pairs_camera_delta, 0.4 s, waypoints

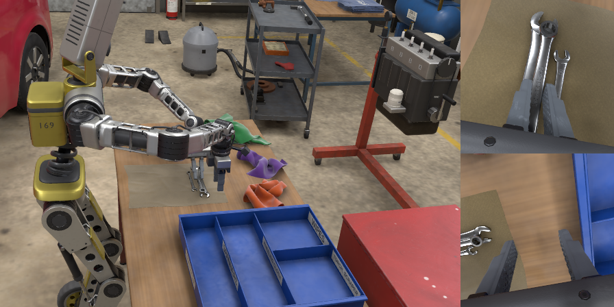R -41 102 1856, -7 87 49, 24 49 -84, 50. L -123 88 2085, 9 99 -13, -97 6 -24, 15. Base. Camera 1130, 7 -87 -49

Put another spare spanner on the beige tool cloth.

R: position x=+0 y=+0 z=+0 | L: position x=-1 y=+0 z=+1 rotation rx=-0.3 ry=+0.2 rz=+0.7 grip=+11 | base forward=+0 left=+0 turn_left=+0.0
